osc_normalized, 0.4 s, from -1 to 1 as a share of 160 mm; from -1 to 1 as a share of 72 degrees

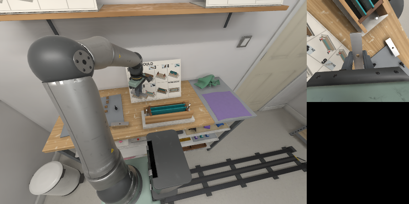R -79 -454 1037, 0 0 -100, 60 80 0, 25. Base. Head -100 48. Camera -81 73 1526, -12 -66 -74, -98 17 0

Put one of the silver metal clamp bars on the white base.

[-0.056, 0.170, -0.002, -0.003, 0.001, -0.212, 1.00, 0.000, 0.000, 0.000, 0.000, 0.000]
